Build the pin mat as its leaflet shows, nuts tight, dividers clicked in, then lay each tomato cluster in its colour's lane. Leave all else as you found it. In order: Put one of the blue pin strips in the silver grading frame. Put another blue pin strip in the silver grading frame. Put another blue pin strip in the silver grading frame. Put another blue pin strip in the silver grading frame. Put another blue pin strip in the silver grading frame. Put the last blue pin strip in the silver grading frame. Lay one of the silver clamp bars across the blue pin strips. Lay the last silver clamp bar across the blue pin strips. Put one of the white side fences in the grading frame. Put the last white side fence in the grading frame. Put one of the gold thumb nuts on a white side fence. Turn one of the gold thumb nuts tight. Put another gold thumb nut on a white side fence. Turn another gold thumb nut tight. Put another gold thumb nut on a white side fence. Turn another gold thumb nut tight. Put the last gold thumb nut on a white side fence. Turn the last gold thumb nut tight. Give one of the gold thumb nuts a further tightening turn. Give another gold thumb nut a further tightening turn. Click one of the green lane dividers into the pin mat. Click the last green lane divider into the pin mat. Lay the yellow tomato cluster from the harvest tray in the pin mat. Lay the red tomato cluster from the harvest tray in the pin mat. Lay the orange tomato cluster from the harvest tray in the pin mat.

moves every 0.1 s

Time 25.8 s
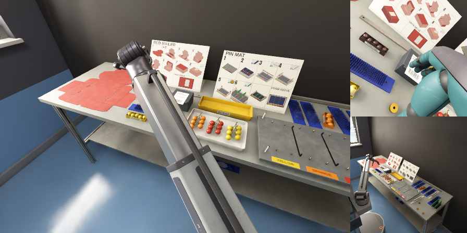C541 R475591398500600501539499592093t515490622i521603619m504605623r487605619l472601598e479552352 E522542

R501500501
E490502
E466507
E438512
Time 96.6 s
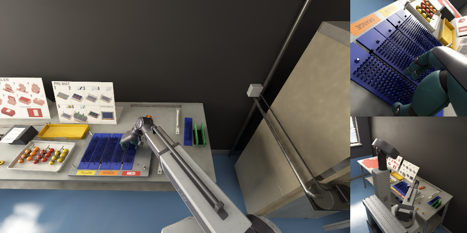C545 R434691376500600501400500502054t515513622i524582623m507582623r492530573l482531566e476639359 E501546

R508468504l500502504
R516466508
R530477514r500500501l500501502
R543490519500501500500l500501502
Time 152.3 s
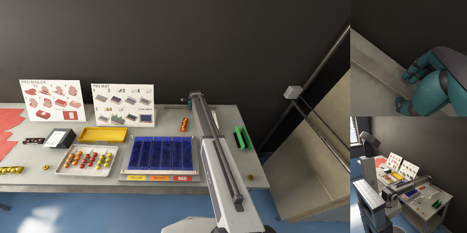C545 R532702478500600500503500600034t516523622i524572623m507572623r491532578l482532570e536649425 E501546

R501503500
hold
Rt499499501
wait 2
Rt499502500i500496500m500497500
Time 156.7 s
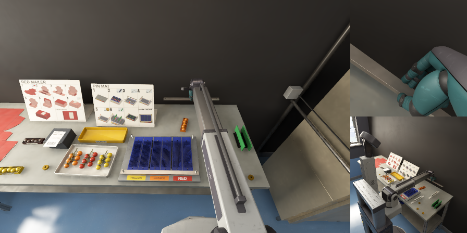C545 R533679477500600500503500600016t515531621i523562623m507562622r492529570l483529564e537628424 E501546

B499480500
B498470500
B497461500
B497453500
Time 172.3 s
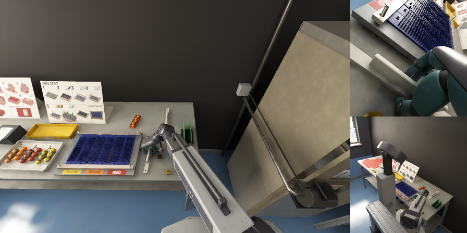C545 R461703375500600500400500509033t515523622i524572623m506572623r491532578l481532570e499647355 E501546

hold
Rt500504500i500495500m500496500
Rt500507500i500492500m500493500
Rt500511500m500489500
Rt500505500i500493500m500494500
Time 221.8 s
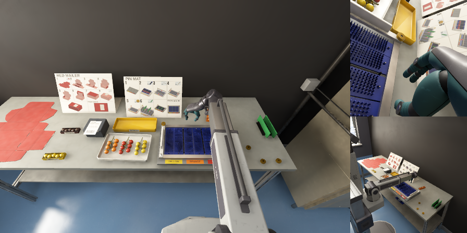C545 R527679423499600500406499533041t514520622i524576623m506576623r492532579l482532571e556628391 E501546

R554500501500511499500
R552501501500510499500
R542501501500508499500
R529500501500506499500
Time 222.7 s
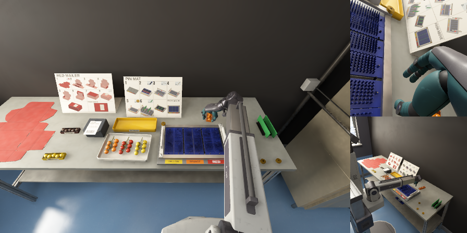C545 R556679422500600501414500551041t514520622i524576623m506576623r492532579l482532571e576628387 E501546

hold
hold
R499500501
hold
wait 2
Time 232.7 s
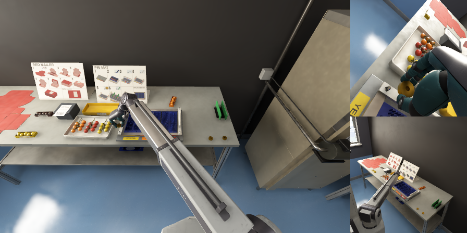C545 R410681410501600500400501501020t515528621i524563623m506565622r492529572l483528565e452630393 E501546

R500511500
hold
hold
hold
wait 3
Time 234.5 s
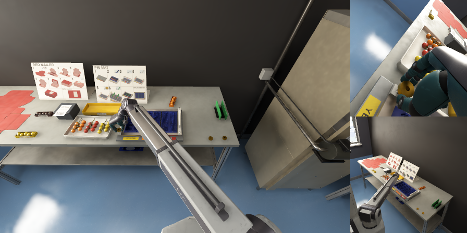C545 R410686406500600500400500501020t515528621i524563623m506565622r492529572l483528565e452634389 E501546

R501503499
R501502500
R501501502
hold
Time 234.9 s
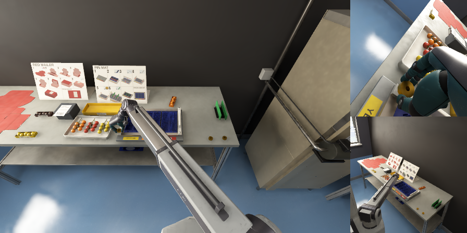C545 R410687406500600500400500501020t515528621i524563623m506565622r492529572l483528565e452635388 E501546

R502501501
R502502500
R501503501
R501503501
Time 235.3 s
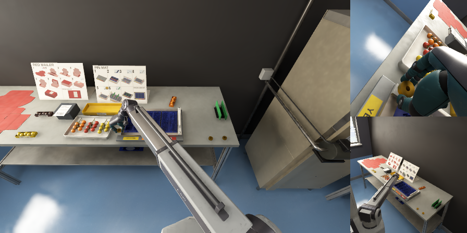C545 R410687406500600500400500501020t515528621i524563622m506564622r492529572l483528565e452635389 E501546

hold
hold
R501498501
R501495501
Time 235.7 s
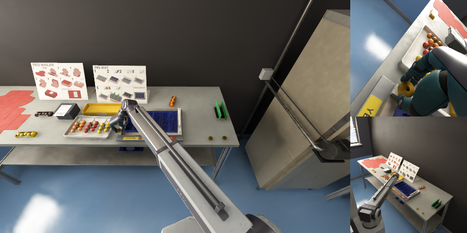C545 R410687406500600500400500501020t515528621i524563622m506565622r492529572l483528565e452635388 E501546

hold
R501499500
R501502499
R501502499
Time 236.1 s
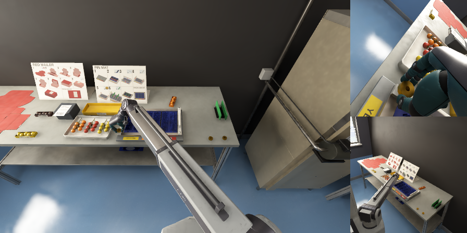C545 R410687405500600500400500501020t515528621i524563622m506565622r492529572l483528565e452635388 E501546

R500501500
hold
R500500501
R500500502
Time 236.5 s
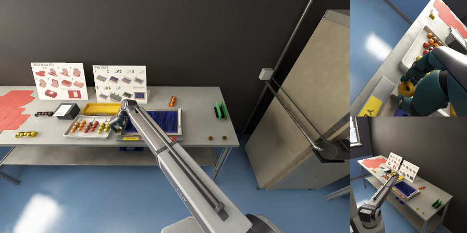C545 R410687405500600500400500501020t515528621i524563622m506565622r492529572l483528565e452635388 E501546

R501500502
R502500502
hold
R502500501
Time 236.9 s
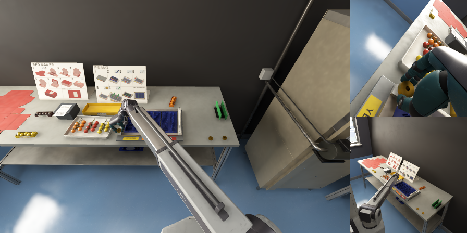C545 R410687406500600500400500501020t515528621i524563623m506565622r492529572l483528565e452635389 E501546

R503500501
hold
R503500500
hold
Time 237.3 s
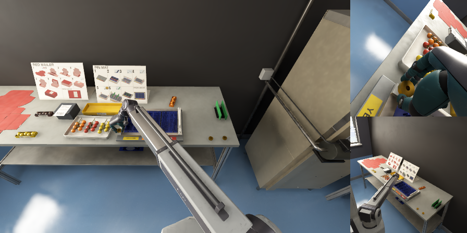C545 R410687406500600500400500501020t515529621i524564623m506566622r492529572l483528565e453635389 E501546

R502500499
hold
R501501500
R501502501
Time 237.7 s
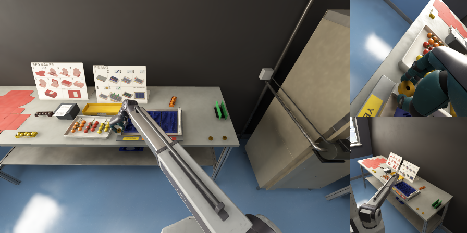C545 R410688406500600500400500501020t515529621i524564623m506566622r492529572l483528565e453636388 E501546

hold
hold
R501500500
hold
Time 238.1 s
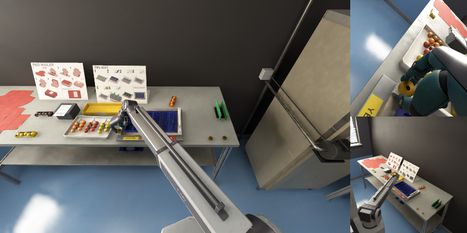C545 R410688406500600500400500501020t515529621i524564623m506566622r492529572l483528565e453636388 E501546

hold
R501501501
R501502501
R501502500
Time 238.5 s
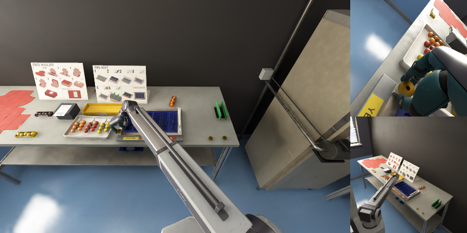C545 R410689406500600500400500501020t515529621i524564623m506566622r492529572l483528565e452637388 E501546

R501501500500504500500
R501501500500521500500
R501501500499538500500
R501500500500546500500
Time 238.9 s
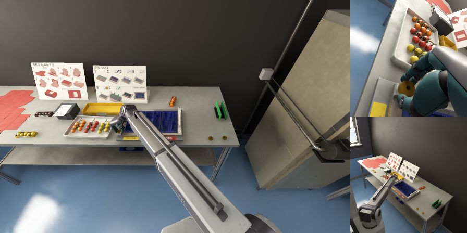C545 R410689406500600499408500539020t514529621i524563623m506566622r492529572l483528565e452637381 E501546

R501501500500548500500
R501501500500549500500
R501500501501545499500
R501500501501528499500
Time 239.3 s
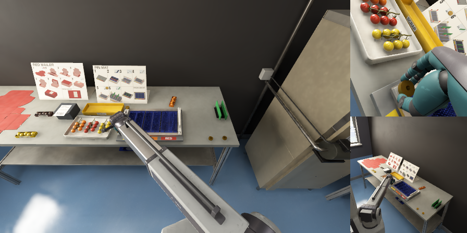C545 R410689406499600499448500585020t514530621i524564623m506566622r492529572l483528565e445637366 E501546

R501500500501510500500
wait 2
Rt502514495i498492498m500492497r500500498l500500502
Rt501505498i499497499m500497499r500500499l500500501
R501500500500501500500t500499500i500501500m500501500r500500501l501500500
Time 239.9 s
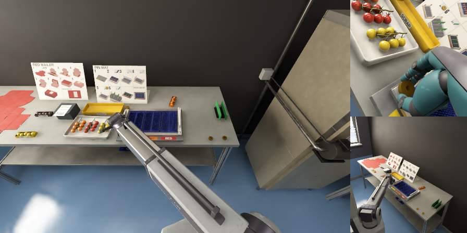C545 R410689406499600500455499589021t514529621i524564623m507567622r492529572l483528566e443637364 E501546

R501500501500498500500r500500501l501500500
R502499501499480499500t500499500m500501500r499500500
R503498501499461500500i500501500m500501500r500500499
R503498502500453501500t500497500i500502500m500503500
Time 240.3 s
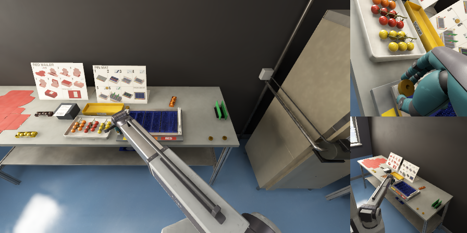C545 R410689406500600500432500573026t515527621i524567623m507569623r492529572l483528565e448636369 E501546

R502498502500451501500t500497500i500502500m500503500
R501498501499451501500
R500498501499455501500
R500499502500472502500i500502500m500499500r499501502l500501501
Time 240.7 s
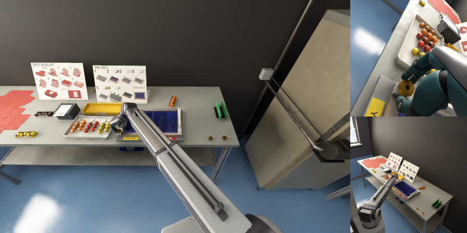C545 R410689406501600501401501510031t514525621i524569623m507572623r493530572l483528565e452636386 E501546

R501499502499490502500t500499501m500499500r499501503l500503504
Rm499500500
Rm500501500r499501503l500502502
R500500500500500500500r500501502l502499502
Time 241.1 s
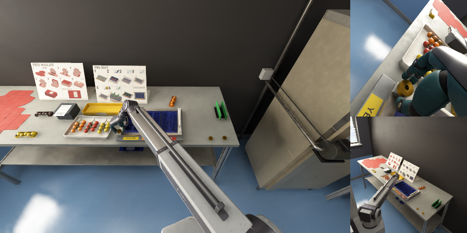C545 R410689406499600500400499502032t514524622i524571623m506571623r492531576l482530569e453637389 E501546

hold
Rr500500501
R501499501i499500500l501499502
hold
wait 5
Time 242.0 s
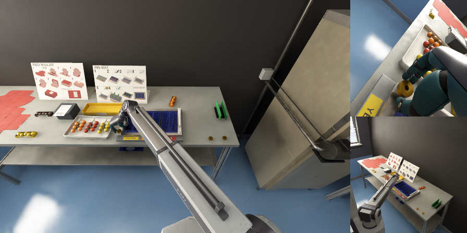C545 R410689406499600500400499501033t514524622i523571623m506572623r492531578l483528571e453637389 E501546

R498500500
R494500499
R492499493
R490499487
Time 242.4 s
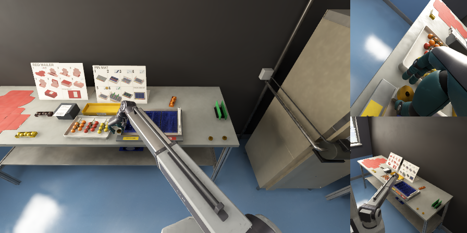C545 R407689404499600500400499501037t514519623i523571623m506572623r492531578l483528571e450637388 E501546

R485500490
R481500498t501505499
R482500508500500500500
R488500517
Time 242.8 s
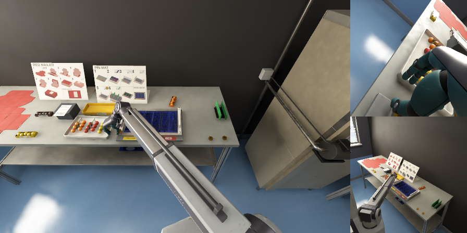C545 R400689404500600500400500502035t522521622i523571623m506572623r492531578l483528571e444637387 E501546

R499500521
R510501521
R519501514
R523502505
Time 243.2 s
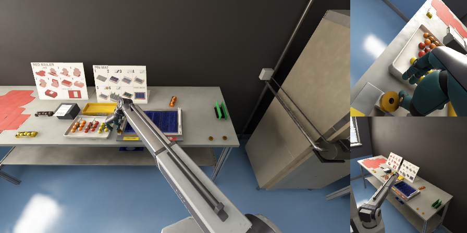C545 R404688410499600500400499502022t514535619i523571623m506572623r492531578l483528571e446636393 E501546

R521502493
R515501484
R503501479
R493500480
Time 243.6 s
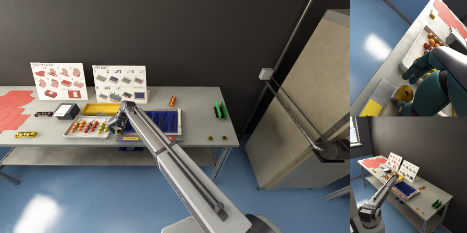C545 R407689405499600500400499501037t510519622i523571623m506572623r492531578l483528571e450637388 E501546

R485500488
R480500498
R483500509
R489500517
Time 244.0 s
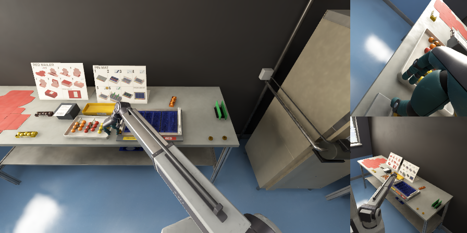C545 R400689404500600500400500502035t522522622i523571623m506572623r492531578l483528571e444637387 E501546

R499500521
R510501522
R519501514
R523501504
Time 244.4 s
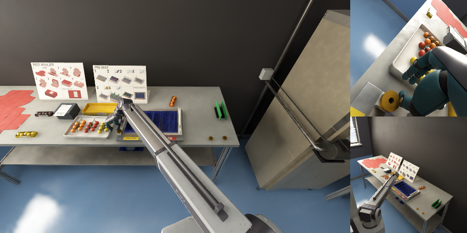C545 R404689410499600500400499502022t514534619i523571623m506572623r492531578l483528571e446637393 E501546

R521502492
R515502484
R503501479
R492500481
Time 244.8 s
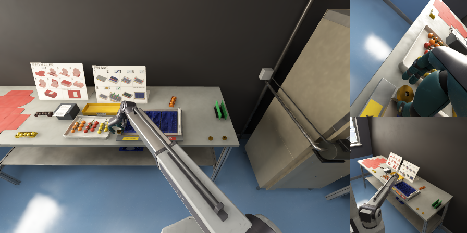C545 R407689404499600500400499501038t511518622i523571623m506572623r492531578l483528571e450637388 E501546

R484500489
R480500498
R483499509
R490499518
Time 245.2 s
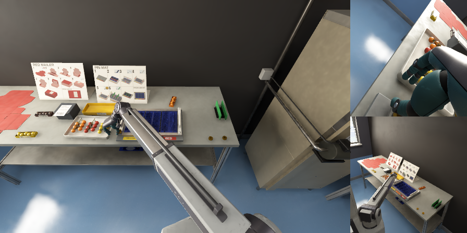C545 R400689404500600500400500502035t522522622i523571623m506572623r492531578l483528571e444637387 E501546

R500500521
R510501521
R519501514
R523502504
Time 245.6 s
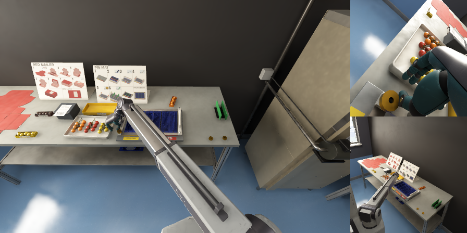C545 R404689410499600500400499502022t514534619i523571623m506572623r492531578l483528571e446637393 E501546

R520502492
R514501483
R503500479
R492500481
